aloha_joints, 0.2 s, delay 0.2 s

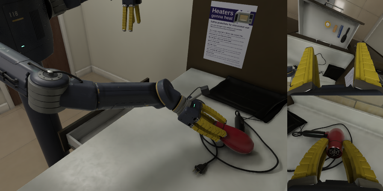R joints 77 15 -97 60 33 -48 -86, 926 -96 971, 88 5 -47, 6 -100 0, 41. L joints 110 54 -91 124 -112 118 -143, 454 270 1176, 0 0 -100, -11 99 0, 110. Camera 880 -696 1486, -30 77 -56, 94 35 -2
[1.912, 0.950, -1.590, 2.158, -1.956, 2.062, -2.503, 1.00, 1.353, 0.267, -1.696, 1.046, 0.572, -0.846, -1.503, 0.37]

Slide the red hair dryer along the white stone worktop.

[1.912, 0.950, -1.590, 2.159, -1.956, 2.062, -2.503, 1.00, 1.344, 0.326, -1.683, 1.172, 0.559, -0.924, -1.456, 0.28]
